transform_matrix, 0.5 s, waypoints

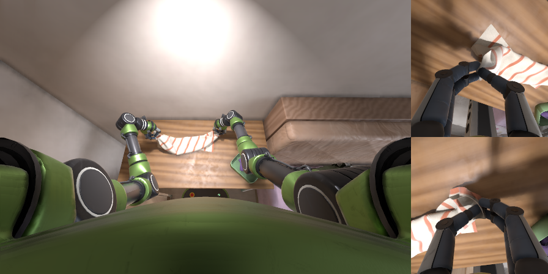R 560 -101 853, 1 0 -100, -17 -98 0, 0, tips 0 -5 142, 12 7 145, -12 8 145. L 480 329 966, 0 0 -100, 38 -93 0, 0, tips 0 6 142, 12 -7 144, -12 -7 144. Base. Head 0 66. Camera 94 1 1820, 40 0 -91, 0 -100 0
right matrix: 0.985 -0.173 0.008 0.560 -0.173 -0.985 0.001 -0.101 0.008 -0.002 -1.000 0.853; gripper: 0.000; thumb: 0.000 -0.005 0.142; index: 0.012 0.007 0.145; middle: -0.012 0.008 0.145
left matrix: 0.925 0.380 0.000 0.480 0.380 -0.925 -0.003 0.329 -0.001 0.003 -1.000 0.966; gripper: 0.000; thumb: 0.000 0.006 0.142; index: 0.012 -0.007 0.144; middle: -0.012 -0.007 0.144
base: 0.000 0.000 0.000
head: 0.000 1.152

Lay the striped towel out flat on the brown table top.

right matrix: 0.984 -0.179 0.009 0.565 -0.179 -0.984 0.000 -0.103 0.008 -0.002 -1.000 0.844; thumb: 0.000 0.011 0.133; index: 0.012 -0.006 0.139; middle: -0.012 -0.006 0.139
left matrix: 0.923 0.385 0.000 0.480 0.385 -0.923 -0.003 0.329 -0.001 0.003 -1.000 0.966; thumb: 0.000 -0.009 0.133; index: 0.012 0.006 0.138; middle: -0.012 0.005 0.139
head: 0.001 1.151
